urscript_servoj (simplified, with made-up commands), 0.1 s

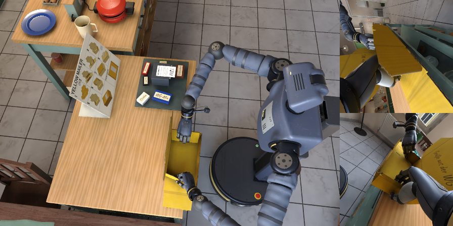R joints 81 27 -104 95 101 -36 -32, 476 26 897, 1 5 -100, 2 100 5, 35, tips 15 24 124, 21 73 126, 4 74 126, -13 72 122, -27 67 109. L joints 63 75 -98 108 144 -13 -142, 501 270 882, 74 -9 -67, 13 99 0, 0, tips 15 -40 123, 17 -52 123, 7 -45 63, -10 -43 56, -22 -42 51. Torso joints 732. Base. Camera 472 550 2304, 8 -42 -90, -99 -13 -3
right: servoj([1.4218, 0.4782, -1.8226, 1.6532, 1.7663, -0.6220, -0.5595])
right: rq_move(162)
right: set_thumb([0.015, 0.024, 0.124])
right: set_index([0.021, 0.073, 0.126])
right: set_middle([0.004, 0.074, 0.126])
right: set_ring([-0.013, 0.072, 0.122])
right: set_little([-0.027, 0.067, 0.109])
left: servoj([1.1012, 1.3135, -1.7088, 1.8829, 2.5126, -0.2228, -2.4789])
left: rq_move(255)
left: set_thumb([0.015, -0.040, 0.123])
left: set_index([0.017, -0.052, 0.123])
left: set_middle([0.007, -0.045, 0.063])
left: set_ring([-0.010, -0.043, 0.056])
left: set_little([-0.022, -0.042, 0.051])
set_torso([0.732])
set_base([0.000, 0.000, 0.0000])

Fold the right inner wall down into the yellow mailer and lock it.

right: servoj([1.3212, 0.5664, -1.7174, 1.6734, 1.8802, -0.5751, -0.7472])
right: rq_move(168)
right: set_thumb([0.016, 0.025, 0.124])
right: set_index([0.021, 0.072, 0.126])
right: set_middle([0.004, 0.073, 0.125])
right: set_ring([-0.012, 0.070, 0.122])
right: set_little([-0.027, 0.068, 0.109])
left: servoj([1.0774, 1.2995, -1.6886, 1.8780, 2.4651, -0.2163, -2.4316])
left: set_thumb([0.025, -0.066, 0.110])
left: set_index([0.022, -0.027, 0.109])
left: set_middle([0.007, -0.044, 0.063])
left: set_little([-0.021, -0.042, 0.051])
